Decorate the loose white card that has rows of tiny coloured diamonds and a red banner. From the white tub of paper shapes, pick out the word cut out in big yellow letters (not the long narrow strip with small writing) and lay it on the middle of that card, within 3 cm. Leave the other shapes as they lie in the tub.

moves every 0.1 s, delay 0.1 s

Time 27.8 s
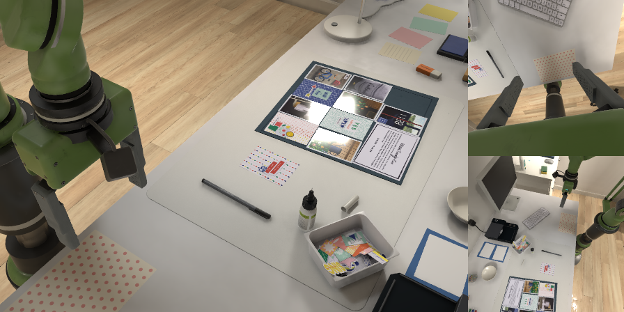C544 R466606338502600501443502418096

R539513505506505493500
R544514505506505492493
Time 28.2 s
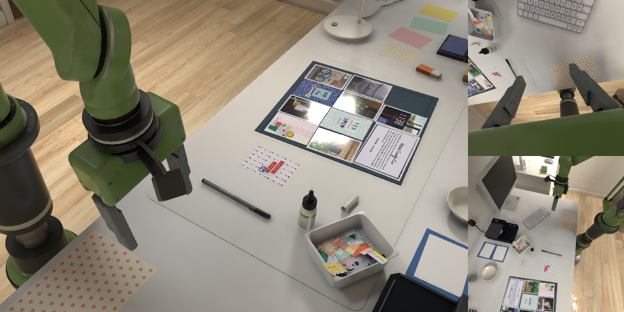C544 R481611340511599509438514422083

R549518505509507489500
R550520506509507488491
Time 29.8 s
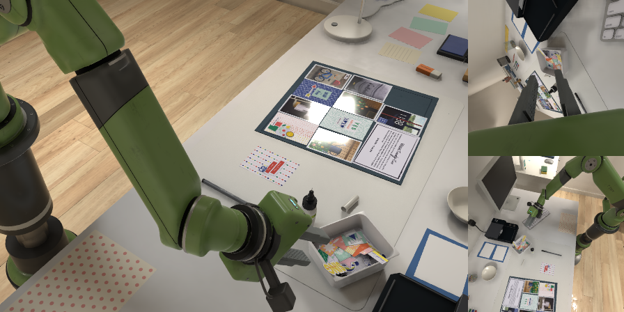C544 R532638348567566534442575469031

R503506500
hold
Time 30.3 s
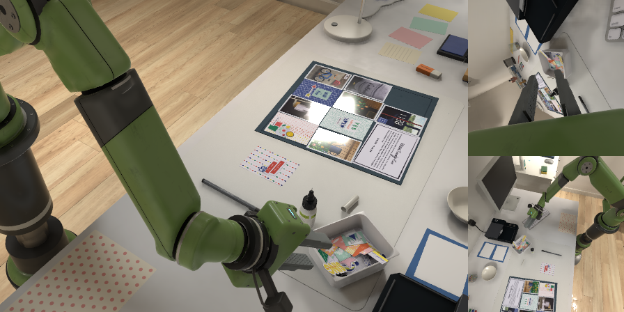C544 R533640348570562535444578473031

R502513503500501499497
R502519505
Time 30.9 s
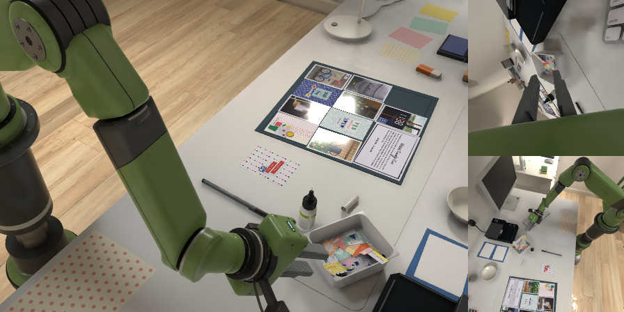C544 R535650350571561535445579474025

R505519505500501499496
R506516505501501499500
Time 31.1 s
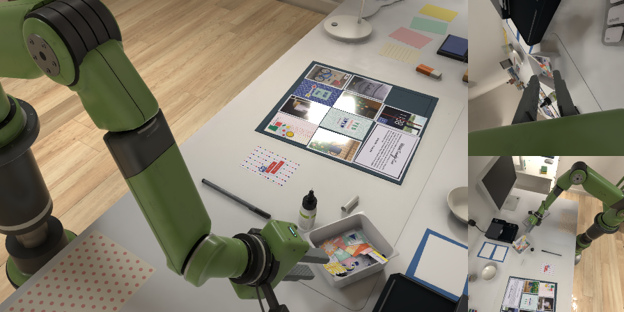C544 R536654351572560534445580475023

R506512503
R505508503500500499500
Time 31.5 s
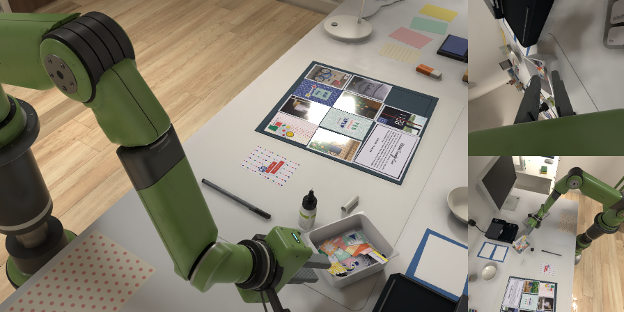C544 R538658353573559534446580475021

hold
hold
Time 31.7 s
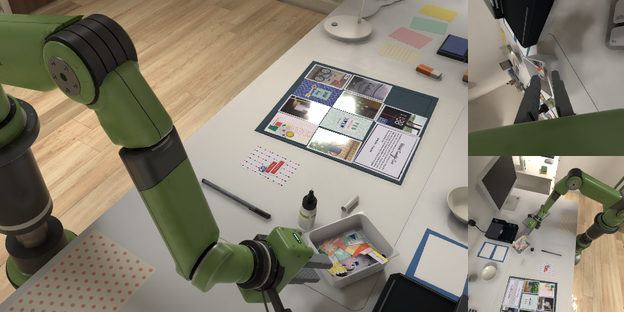C544 R538658353573559534446581475021

hold
R501501500
R503502501
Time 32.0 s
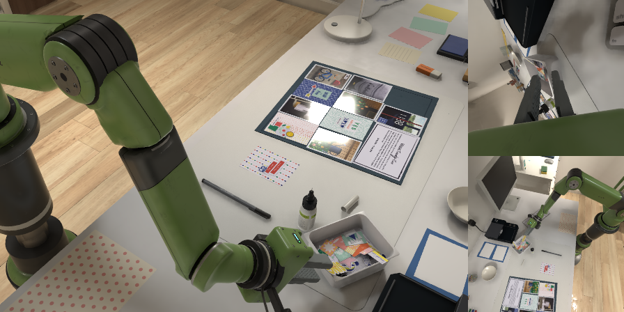C544 R538658353573559534446581476021

R505504502
R506504503
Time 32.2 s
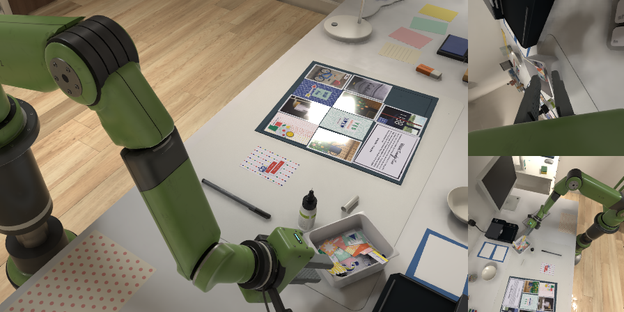C544 R539659353573559534446581476021

R506505503
R506505503
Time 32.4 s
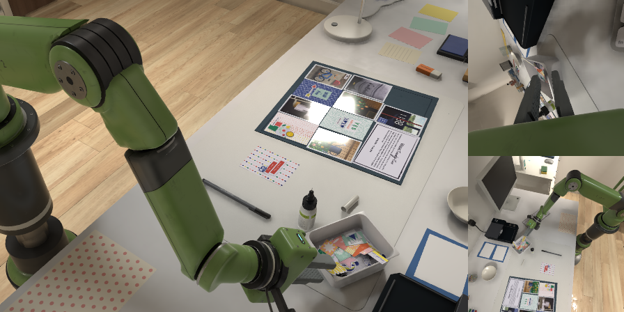C544 R540660354573559534446581476021

R505505503
R505503502
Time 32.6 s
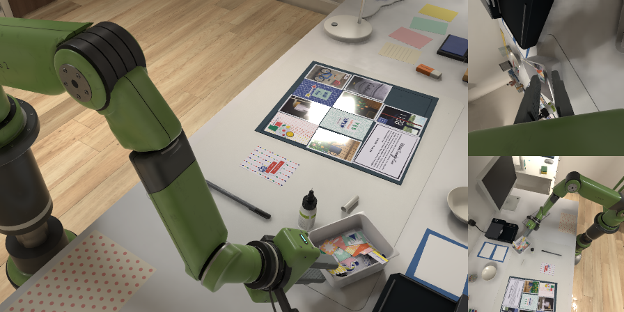C544 R541661354573559534446581476021

R503502501
hold
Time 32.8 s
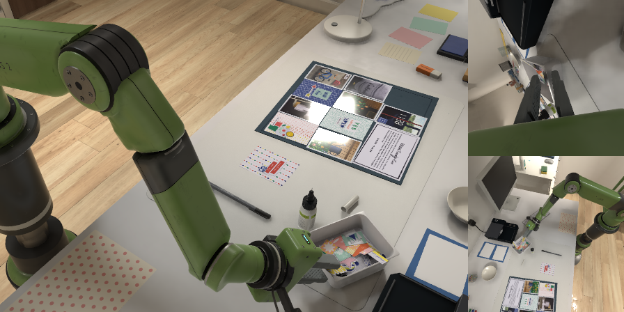C544 R542661355573559534446581476021

hold
hold
R500500500500500500479
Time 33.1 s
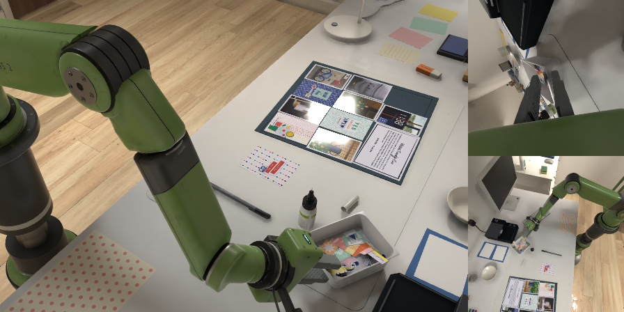C544 R542661355573559534446581476021

hold
hold
hold
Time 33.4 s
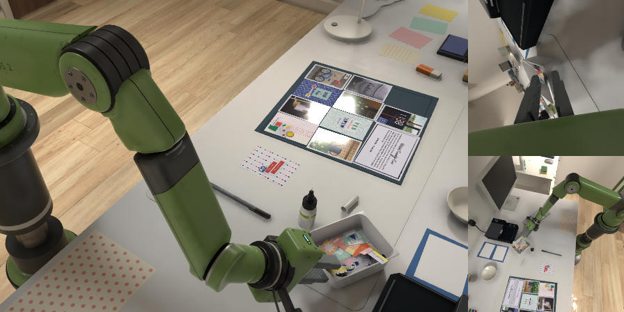C544 R542661355573559534446581476018

hold
hold
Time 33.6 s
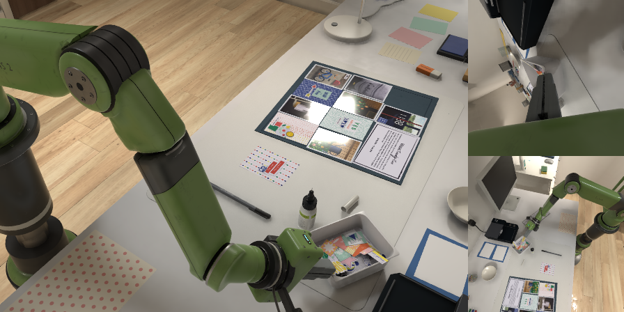C544 R542661355573559534446581476000

hold
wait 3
R500495500
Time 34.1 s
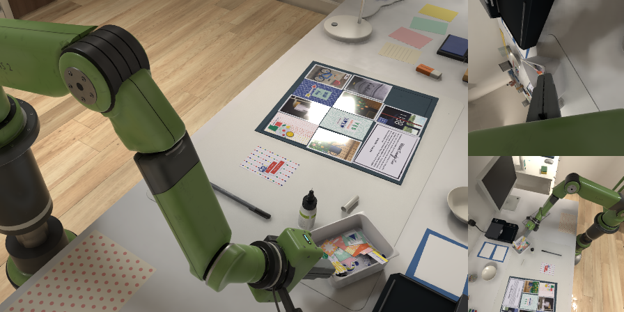C544 R542661355573559534446581476000

R499490500
R499484500
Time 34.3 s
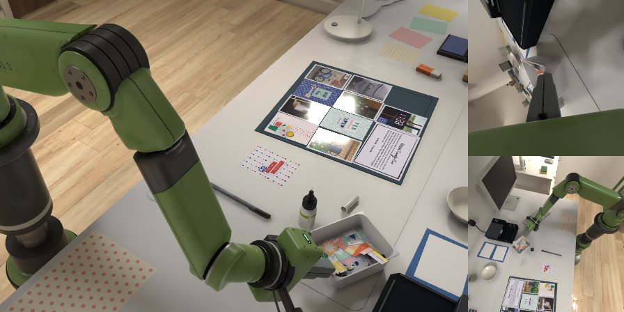C544 R542660355573559534446581476000

R498482500
R496480500
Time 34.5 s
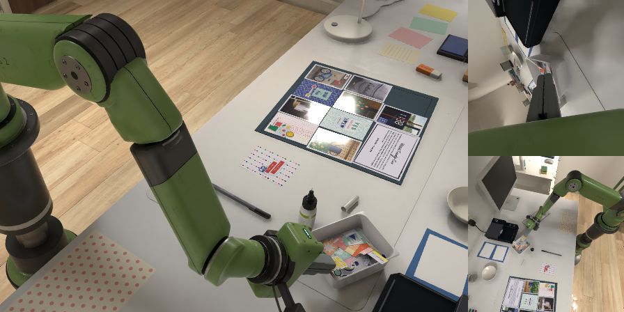C544 R542657355573559534446581476000

R494479501
R493480501
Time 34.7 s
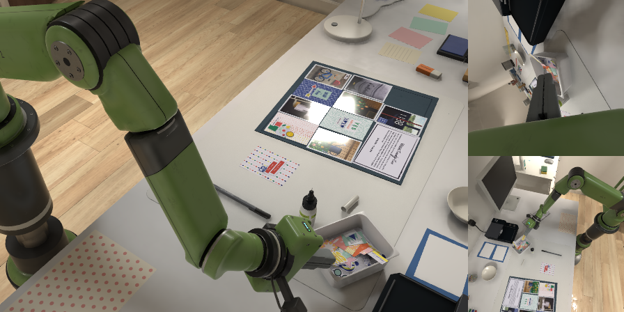C544 R541654355573559534446581476000

R492482502
R493485502
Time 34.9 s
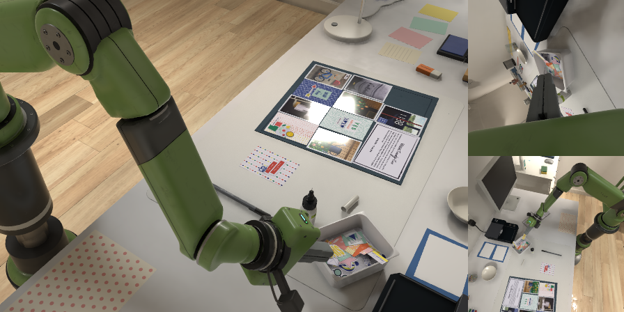C544 R540650355573559533446581476000

R493489502
R496493501
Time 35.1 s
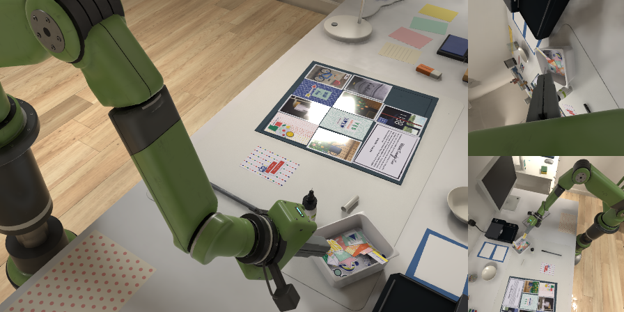C544 R538647355574559534446581476000

hold
hold
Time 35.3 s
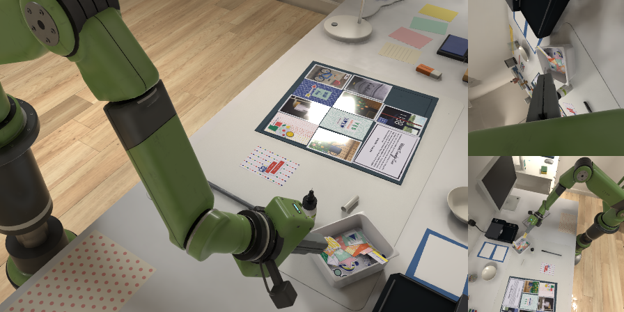C544 R537646356573559534446581476000

hold
R496498503500499500500
R492496507500498501500
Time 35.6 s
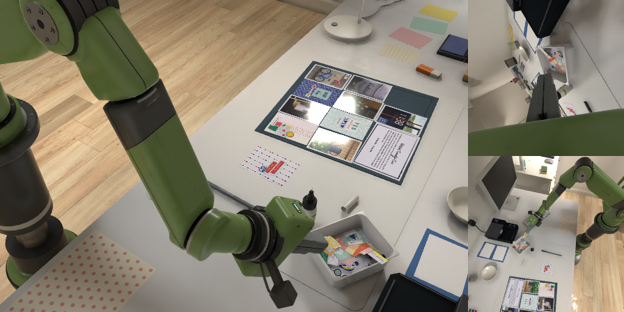C544 R537646356573559534446581476000

R488495510
R486494513500498501500
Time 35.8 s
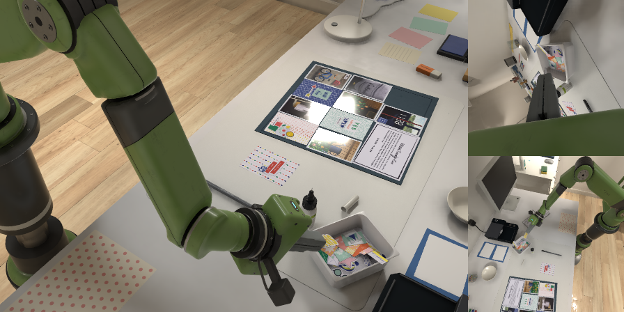C544 R536645357573559534446581475000

R485494517499497501500
R484493521499496501500
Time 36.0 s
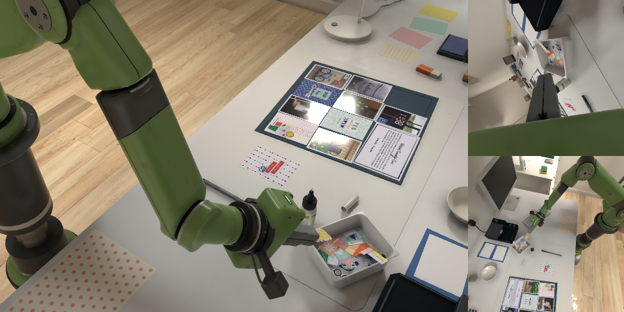C544 R533644359572560535446580475000

R485495525499496501500
R485495527500496501500
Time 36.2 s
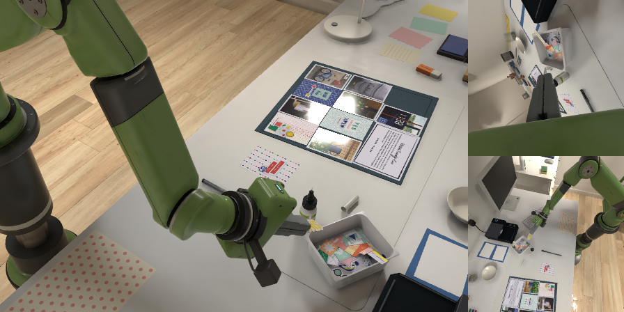C544 R530643363571560536446580472000

R486496531500496501500
R487498534500496501500
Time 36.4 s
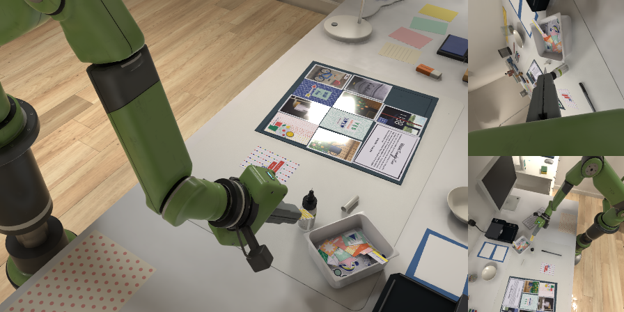C544 R527642368570561538446579471000

R488499538499496501500
R490501540499496501500
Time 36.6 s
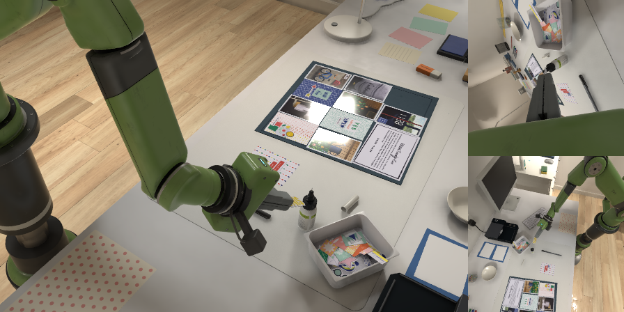C544 R525641374568561539447579469000

R492503542499495501500
R494505542500495501500
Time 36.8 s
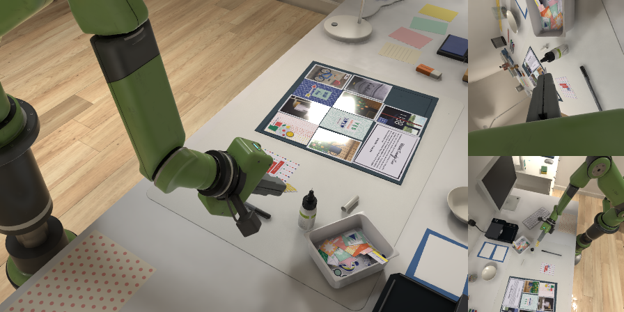C544 R522641381567562540447578467000

R495507543500495501500
R497509542500495502500
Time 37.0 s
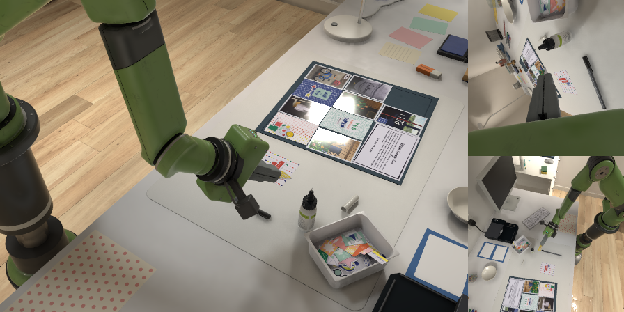C544 R521642389565563542448578465000

R498511540499495502500
R499512538499495501500
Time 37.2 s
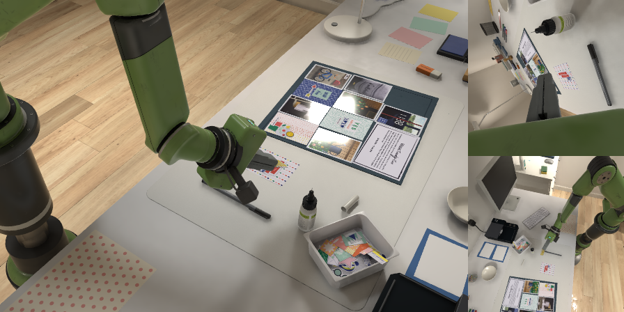C544 R520644397563564544448577464000

R500514535499496501500
R501515532500496501500
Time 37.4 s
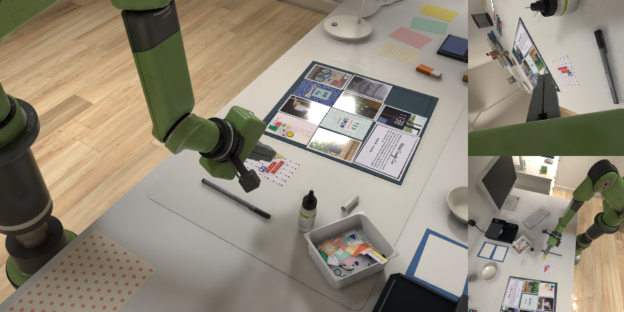C544 R520646405561565546448576461000

R502516527500496501500
R502517523500496501500
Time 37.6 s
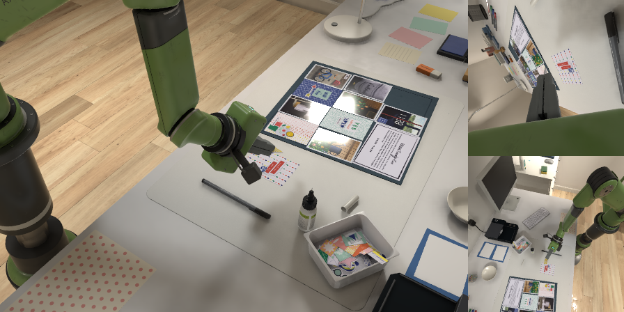C544 R520649411559565547449576459000

R502518519499497501500
R502518517499497501500
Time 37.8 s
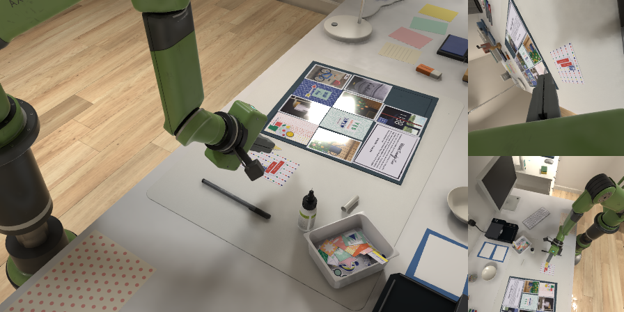C544 R520652416558566549449576458000

R502516512499497501500
R503515509
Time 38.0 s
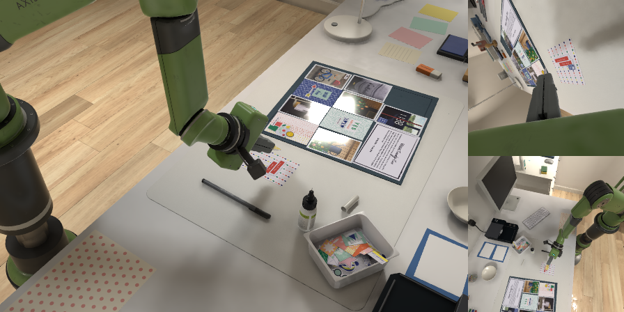C544 R521656419556566549450575457000

R502513506500498501500
R501511505500498500500
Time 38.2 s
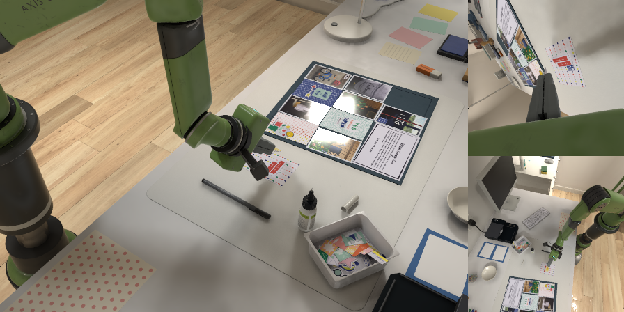C544 R521658421555567550450574455000

R500507502
hold
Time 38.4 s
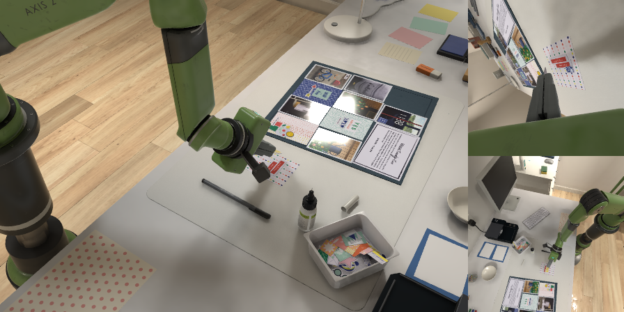C544 R521661422554567551450574455000

hold
hold
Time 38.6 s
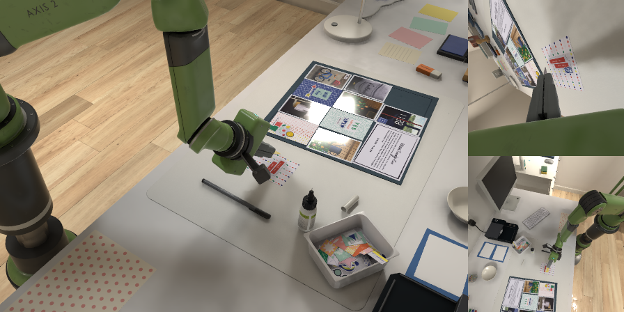C544 R521662422554567551451574455000

R500502500
R500504500
R500507500
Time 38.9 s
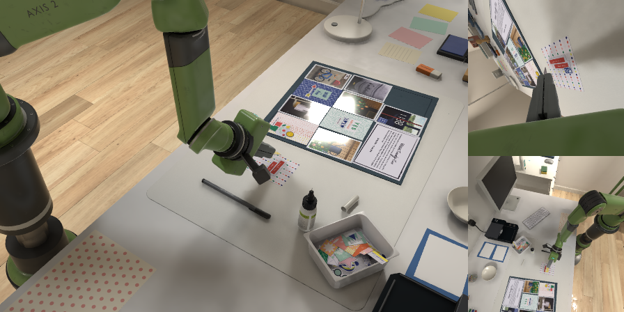C544 R521662422554567551451574455000

R500508500
R500508500
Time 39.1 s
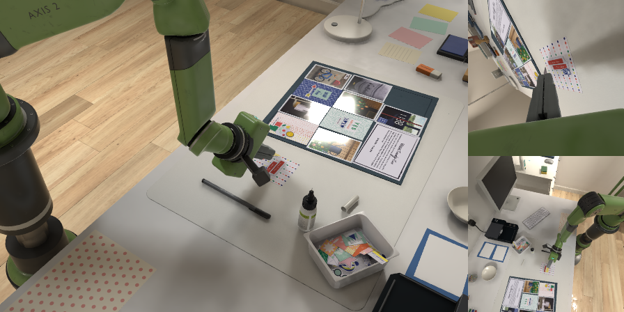C544 R521663422554567551451574455000

R500506500
R500504500
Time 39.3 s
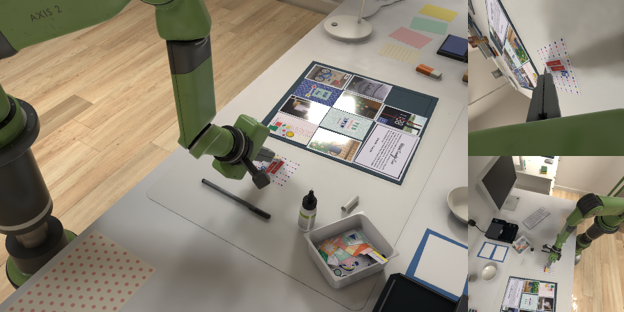C544 R521665422554567551451574455000

hold
hold
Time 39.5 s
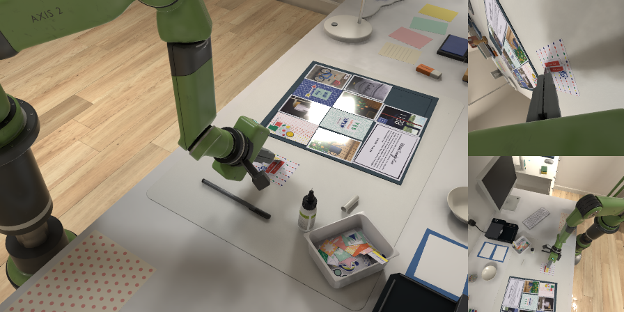C544 R521665422554567551451574455000

hold
R500500500500500500515
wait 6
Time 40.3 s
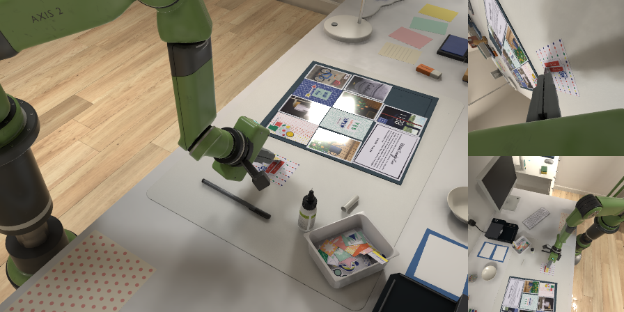C544 R521666422554567551451574455000

hold
hold
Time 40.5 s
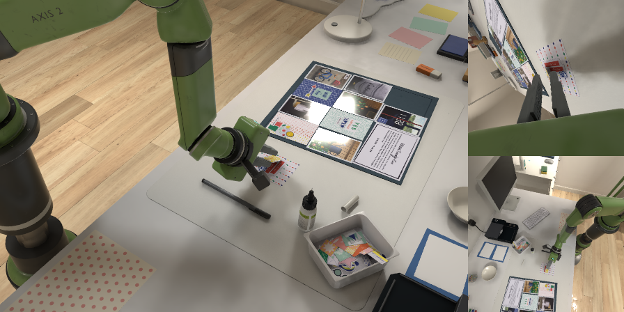C544 R521666422554567551451574455021

hold
R498500498
R496501496
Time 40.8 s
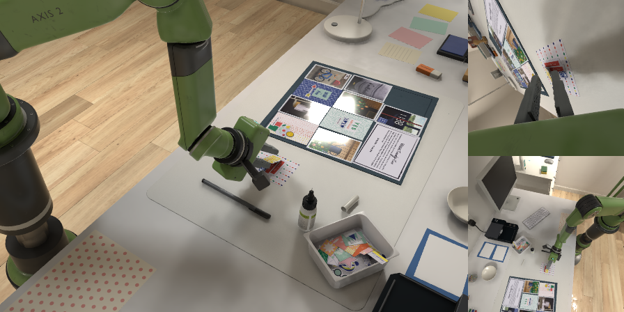C544 R521666422554567551451574455021

R493501494
R491502493
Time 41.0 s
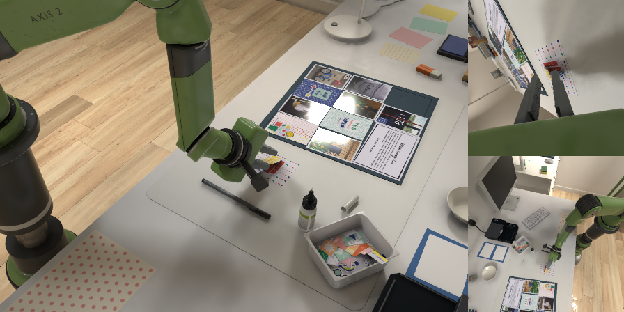C544 R521666422554567551451574455021

R489501491
R487500489
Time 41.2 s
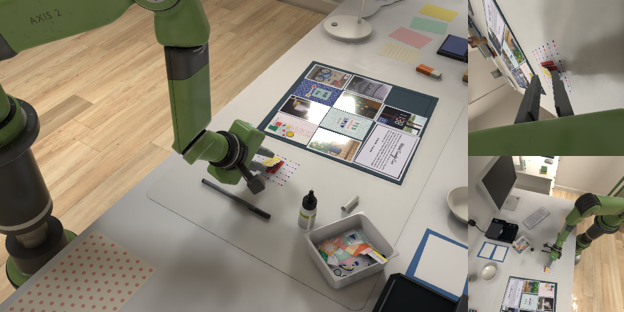C544 R519666420554567551451574455021

R486497488500500500505
R486493487
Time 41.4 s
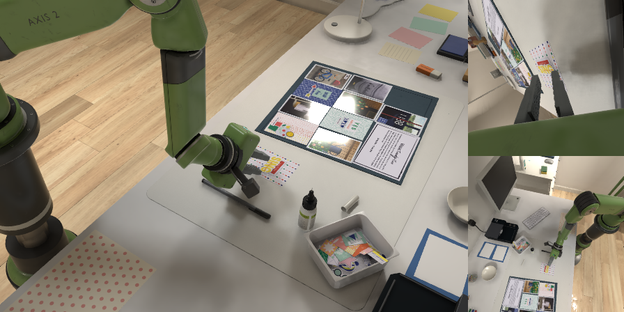C544 R516666418554567551451574455021

R487487487500500500513
R487480488
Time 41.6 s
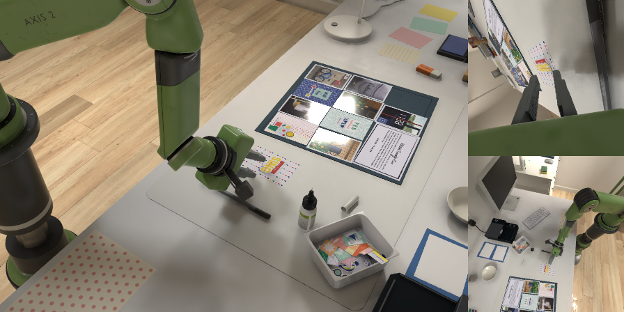C544 R514665416554567551451574455026

R488475489500500500511
R489471491
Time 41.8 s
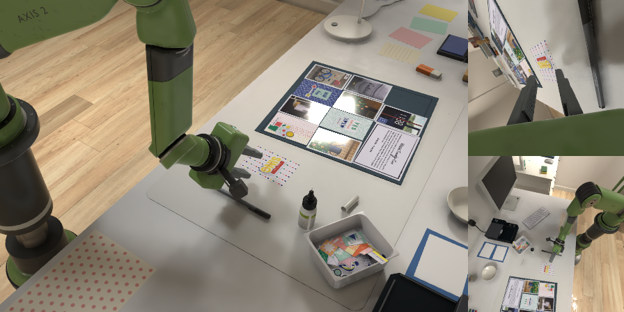C544 R511660413554567551451574455036

R492471492500500501511
R494474494
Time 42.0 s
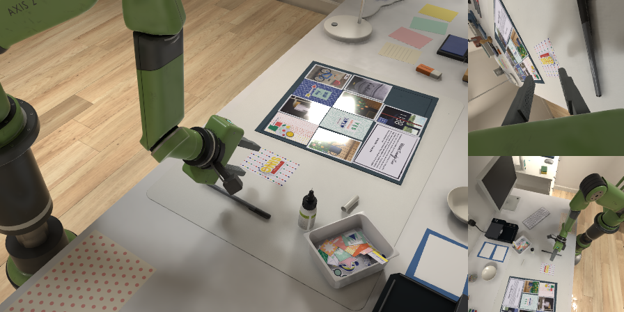C544 R509654411554567551451574455046

R496480495500500500506
R497486498
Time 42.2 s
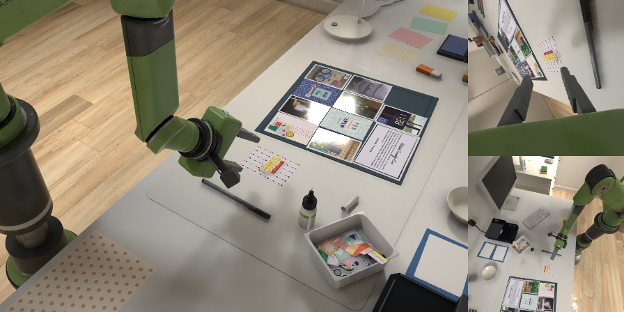C544 R508650410554567551450574455055

R499491499
hold
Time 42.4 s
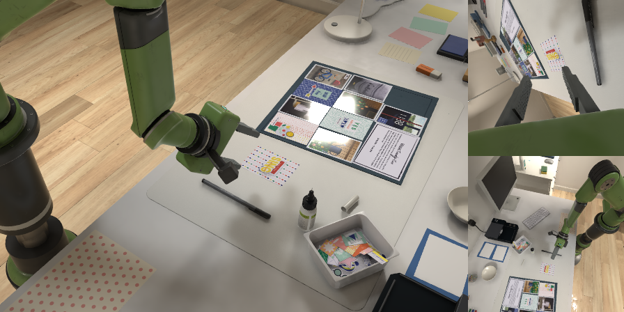C544 R508647409554567551451574455057

hold
hold
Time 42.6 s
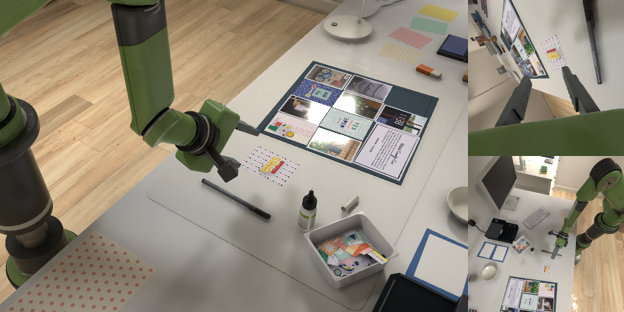C544 R508647409554567551451574455057

hold
hold
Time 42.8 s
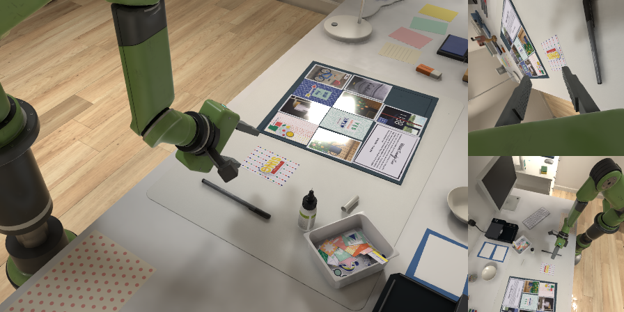C544 R508647409554567551451574455057

hold
hold
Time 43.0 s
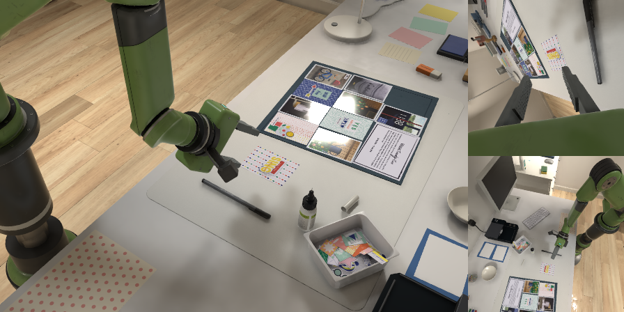C544 R508647409554567551451574455057

hold
hold
